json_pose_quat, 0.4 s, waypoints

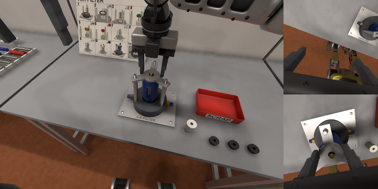R 424 0 170, 0 0 -100, -14 -99 0, 55. L 331 229 314, 0 0 -100, 0 -100 0, 110. Base. Head 5 50. Camera 117 7 418, 64 6 -77, 9 -100 0
{"right": {"position": [0.424, 0.000, 0.170], "rotation": [0.000, 0.998, -0.069, 0.001], "gripper": 0.055}, "left": {"position": [0.331, 0.229, 0.314], "rotation": [0.000, 1.000, 0.000, 0.000], "gripper": 0.110}, "base": [0.000, 0.000, 0.000], "head": [0.086, 0.873]}

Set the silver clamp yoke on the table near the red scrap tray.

{"right": {"position": [0.426, 0.000, 0.179], "gripper": 0.040}, "head": [0.086, 0.871]}
